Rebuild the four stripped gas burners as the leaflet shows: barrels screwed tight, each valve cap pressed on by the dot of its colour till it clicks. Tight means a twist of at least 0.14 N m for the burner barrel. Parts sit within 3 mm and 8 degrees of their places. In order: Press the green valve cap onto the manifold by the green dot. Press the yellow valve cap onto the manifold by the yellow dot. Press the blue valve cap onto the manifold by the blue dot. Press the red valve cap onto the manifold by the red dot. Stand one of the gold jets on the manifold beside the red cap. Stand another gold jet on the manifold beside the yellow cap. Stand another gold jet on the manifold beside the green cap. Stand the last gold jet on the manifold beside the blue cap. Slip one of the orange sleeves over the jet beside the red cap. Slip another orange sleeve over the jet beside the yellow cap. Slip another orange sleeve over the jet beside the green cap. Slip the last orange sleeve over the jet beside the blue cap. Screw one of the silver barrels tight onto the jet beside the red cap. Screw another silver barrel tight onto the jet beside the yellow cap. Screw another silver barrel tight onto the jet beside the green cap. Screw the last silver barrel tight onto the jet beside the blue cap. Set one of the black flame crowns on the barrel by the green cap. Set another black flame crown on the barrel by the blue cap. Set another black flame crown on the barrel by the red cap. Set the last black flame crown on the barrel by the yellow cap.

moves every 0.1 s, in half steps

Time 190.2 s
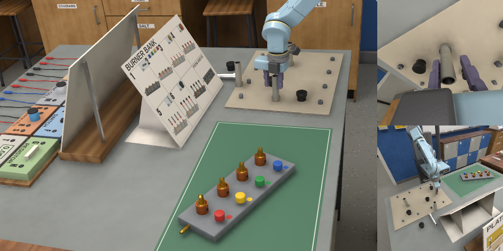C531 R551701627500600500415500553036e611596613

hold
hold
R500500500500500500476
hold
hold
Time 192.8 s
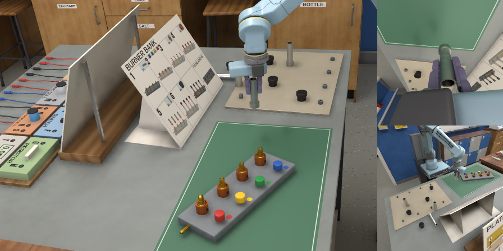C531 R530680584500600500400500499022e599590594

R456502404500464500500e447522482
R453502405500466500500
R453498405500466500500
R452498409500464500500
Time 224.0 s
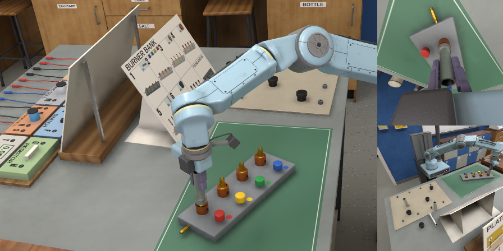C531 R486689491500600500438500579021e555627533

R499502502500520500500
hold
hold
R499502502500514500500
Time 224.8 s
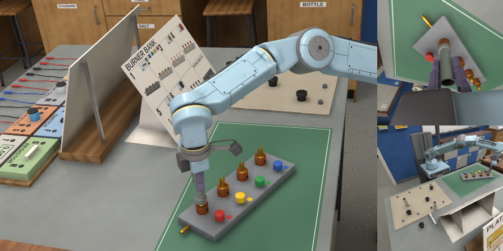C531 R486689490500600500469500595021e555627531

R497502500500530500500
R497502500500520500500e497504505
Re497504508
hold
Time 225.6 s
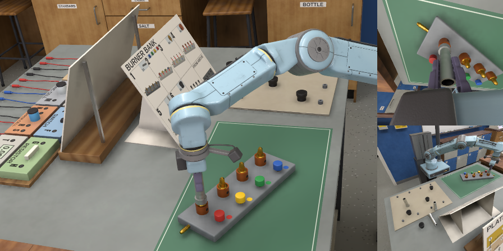C531 R485689490500600500491500600021e555628531

R496502502500532500500
R496502502500534500500
R496502502500532500500
R497502500500520500500
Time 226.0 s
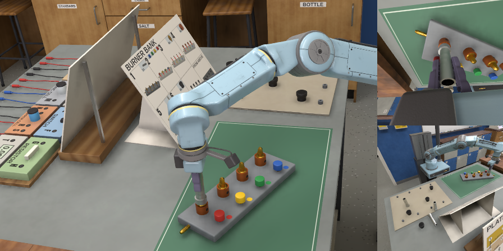C531 R484689490500600500516500599021e555629530

hold
hold
R499502502500514500500
R498502503500528500500
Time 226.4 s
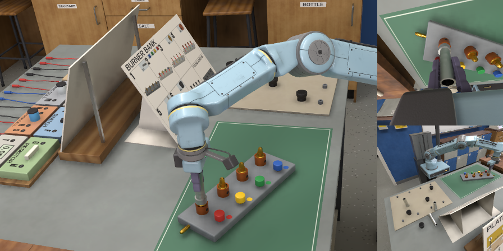C531 R484689490500600500524500597021e555629529

R498502503500532500500
R498502503500534500500
R498502503500534500500
R498502503500530500500
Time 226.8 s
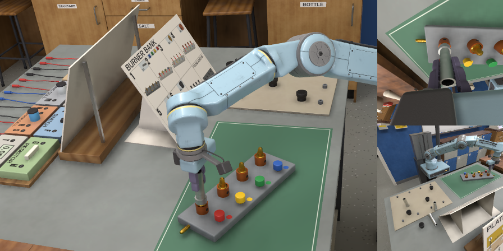C531 R483689491500600500550500587021e555629529

R499502502500518500500
hold
R499502502500502500500
hold
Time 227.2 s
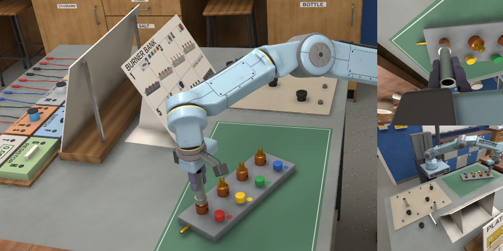C531 R483689491500600500557500582021e555629528

R499502502500502500500
R499504502500514500500
R498504503500526500500
R498504503500532500500
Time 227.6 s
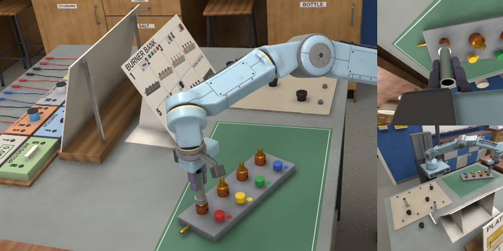C531 R483689491500600500563500578021e555629528

R498504503500534500500
R498504503500534500500
R498504503500530500500
R498504503500518500500
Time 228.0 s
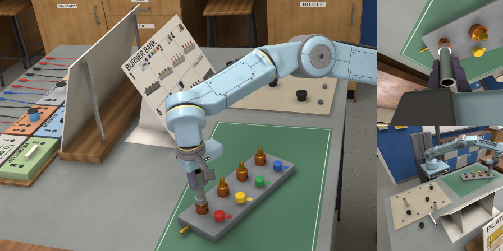C531 R483689491500600500582500558021e555629527

hold
R499504502500502500500
hold
hold
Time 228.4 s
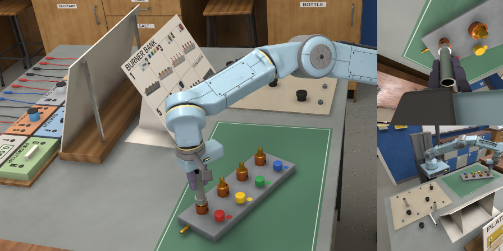C531 R483689491500600500584500555021e555629527

R499504502500514500500
R498504503500528500500
R499504504500532500500
R499504504500534500500e499502504
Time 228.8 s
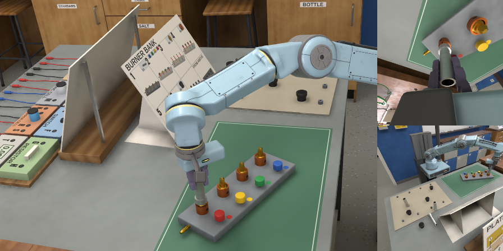C531 R482689492500600500592500540021e555629527

R499504504500534500500e499504504
R498504503500530500500e499500502
R499504502500520500500e500498500
hold
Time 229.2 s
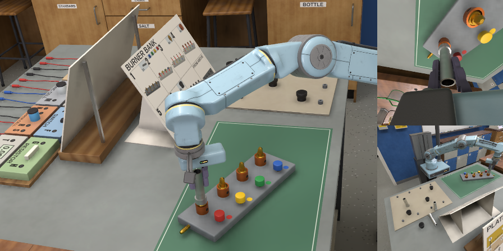C531 R482689492500600500598500520021e555629527

hold
hold
R499504502500514500500
R499504504500528500500
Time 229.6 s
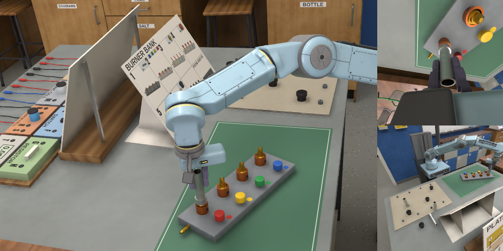C531 R482689493500600500599500515021e555629527

R499504504500532500500
R500504503500532500500
R500504503500534500500
R500504503500532500500
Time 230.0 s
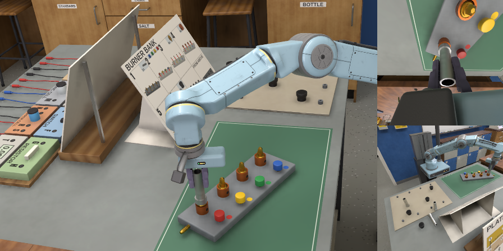C531 R482689493500600500600500494021e556628527

R500504503500520500500
hold
hold
R500504500500514500500
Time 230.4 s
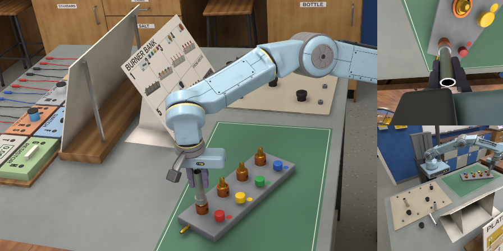C531 R482689493500600500598500481021e556628527

R500504503500528500500
R500504503500532500500
R502502504500534500500
R502502504500534500500
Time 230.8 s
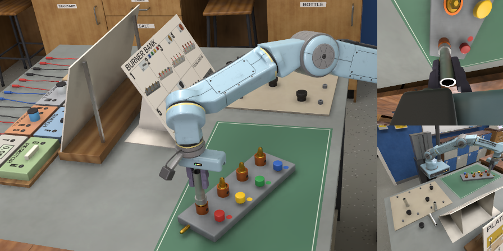C531 R483689494500600500591500459021e557627527

R500502503500530500500
R502502501500518500500
R500502500500506500500
hold
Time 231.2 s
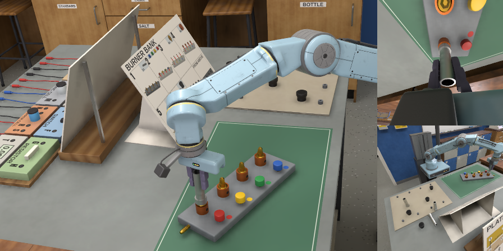C531 R483689494500600500584500446021e557626526

hold
R502502501500514500500
R503502502500528500500e499498504
R503502502500532500500e499498504
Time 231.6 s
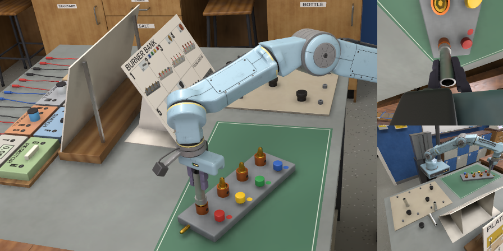C531 R483689495500600500578500437021e557626526

R503504502500534500500e501496498
R503504502500534500500e502494497
R503504502501530498500e501496498
R502504501500518500500
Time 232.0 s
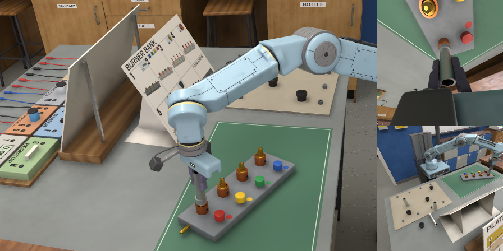C531 R483689495500600500562500422021e558625526

R502504501500506500500
hold
hold
R502504501500514500500
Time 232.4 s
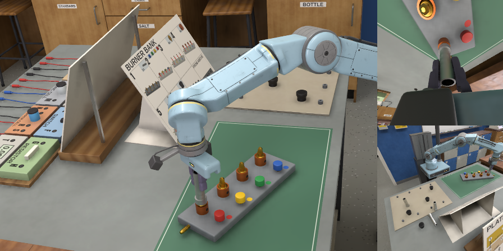C531 R484689495500600500558500418021e558624526

R503504502500528500500
R503504502501534498500
R503504502501534498500
R502504501500534500500
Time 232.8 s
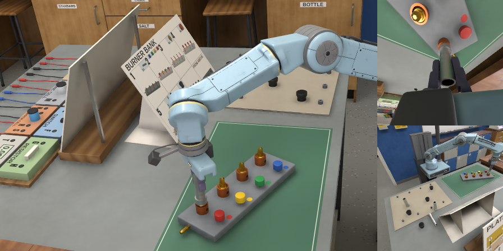C531 R484689495500600500537500407021e558624525

R502504501500530500500
R502504501500518500500
hold
hold
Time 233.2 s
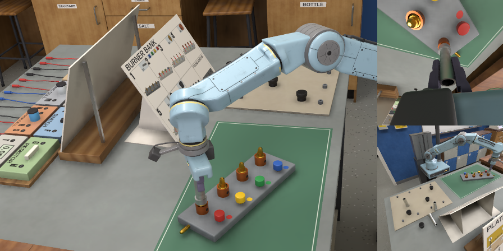C531 R485689495500600500523500403021e559623525

R500504500500500500514
R500504500500500500510
hold
R498498499500500500500
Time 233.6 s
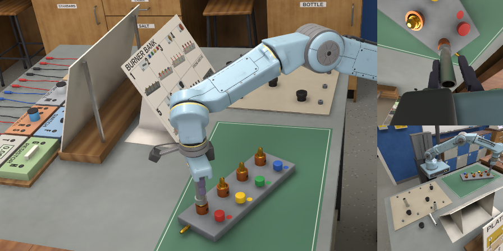C531 R485690495500600500523500403033e559623525

R498498499500498500500
R498498503500492500500
R498498506500484500500
R497500505500474500500
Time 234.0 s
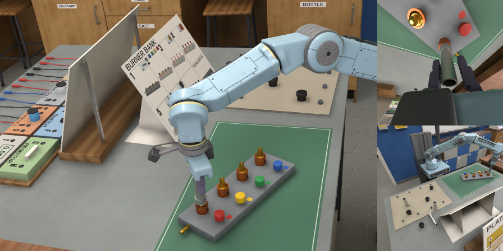C531 R484690496500600500529500404031e559623525

R494500501500464500500
R494500498500462500500
R495500497500462500500
R497500498500462500500
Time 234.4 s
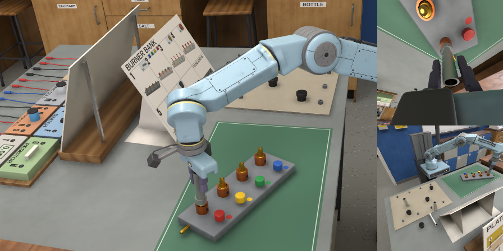C531 R483690496500600500554500416031e558625526

R497500498500462500500
R497500498500462500500
R497500498500462500500
R497500498500462500500
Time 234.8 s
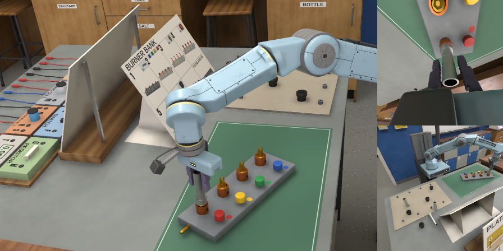C531 R482690495500600500574500433031e557626526

R497500498500462500500
R498500496500462500500
R498500496500462500500
R498500496501462498500
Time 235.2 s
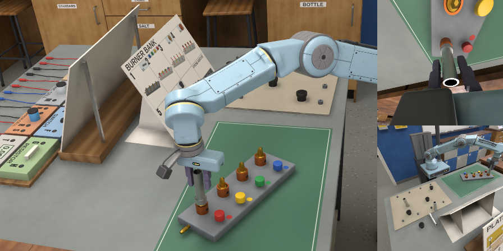C531 R482690495500600500590500457031e556627527

R498502496501464498500
R499502494500462500500
R501500496500462500500
R501500496500464500500e495506506
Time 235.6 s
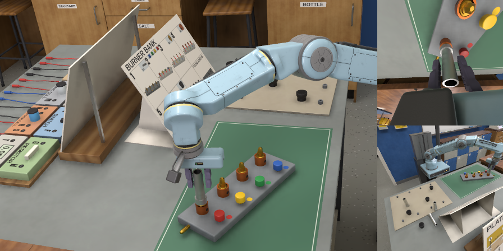C531 R481690494500600500599500489031e556629526

R499500494500462500500
R499500494500462500500
R502500494500462500500
R502500494500462500500
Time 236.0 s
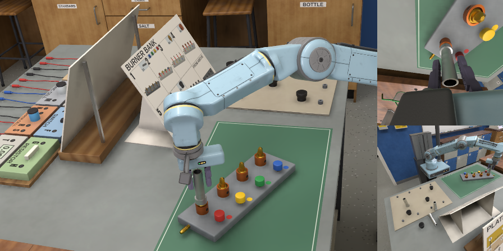C531 R482690492500600500598500518031e555630527

R501500496500462500500
R501500496500462500500
R502500497500464500500
R502500497500464500500
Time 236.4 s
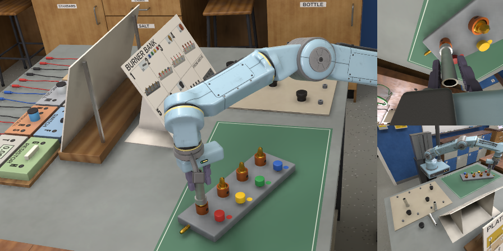C531 R482690492500600500589500545031e555630527

R501500496500462500500
R502500497500462500500
R503500495500462500500
R502498497500462500500
